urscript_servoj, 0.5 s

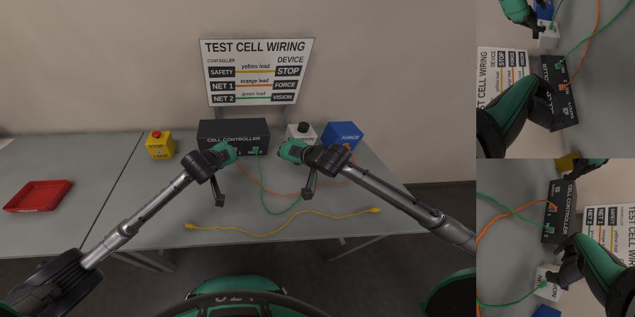R joints 22 56 -35 122 24 -51 -15, 514 -218 128, 55 -37 -74, 56 83 0, 26, tips 15 18 124, 15 75 125, 6 44 74, -10 40 66, -21 39 59. L joints 27 25 -45 116 4 -67 -20, 507 45 129, 59 33 -74, -49 87 0, 26, tips 15 -19 124, 15 -75 125, 6 -43 74, -10 -40 66, -22 -39 60. Torso joints 289. Base. Head -2 43. Camera 117 -4 563, 67 -3 -74, -4 -100 0
servoj([0.3800, 0.9780, -0.6094, 2.1215, 0.4117, -0.8931, -0.2700]) # right
rq_move(186) # right
set_thumb([0.015, 0.018, 0.124]) # right
set_index([0.015, 0.075, 0.125]) # right
set_middle([0.006, 0.044, 0.074]) # right
set_ring([-0.010, 0.040, 0.066]) # right
set_little([-0.021, 0.039, 0.059]) # right
servoj([0.4630, 0.4291, -0.7817, 2.0318, 0.0707, -1.1681, -0.3507]) # left
rq_move(187) # left
set_thumb([0.015, -0.019, 0.124]) # left
set_index([0.015, -0.075, 0.125]) # left
set_middle([0.006, -0.043, 0.074]) # left
set_ring([-0.010, -0.040, 0.066]) # left
set_little([-0.022, -0.039, 0.060]) # left
set_torso([0.289])
set_base([0.000, 0.000, 0.0000])
set_head([-0.0398, 0.7506])

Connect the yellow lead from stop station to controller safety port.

servoj([0.0452, 1.1631, -0.3992, 2.2484, 0.1726, -0.9718, 0.1377]) # right
rq_move(185) # right
set_thumb([0.016, 0.019, 0.125]) # right
set_little([-0.022, 0.039, 0.060]) # right
servoj([0.2960, 0.4045, -0.8106, 2.1570, -0.2633, -1.3616, -0.1240]) # left
rq_move(186) # left
set_thumb([0.016, -0.018, 0.124]) # left
set_middle([0.007, -0.044, 0.073]) # left
set_little([-0.021, -0.039, 0.060]) # left
